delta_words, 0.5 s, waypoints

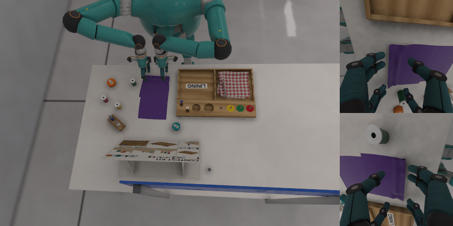R -246 1168 689, -1 98 -21, 5 21 98, 50, tips 0 -34 146, 12 33 147, -12 33 147. L -141 1167 684, -1 98 -21, -5 -21 -98, 49, tips 0 34 145, 12 -32 147, -12 -32 146. Base. Camera 1216, -9 93 36, 100 9 0

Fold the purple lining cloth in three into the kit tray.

R left 2 up 42 near 37 tipaway 10 tipright 1 open 1t500500500i500500500m500500500 L left 3 up 43 near 38 tipaway 10 tipright 1 open 1t500500500i500500500m500500500 B500500500
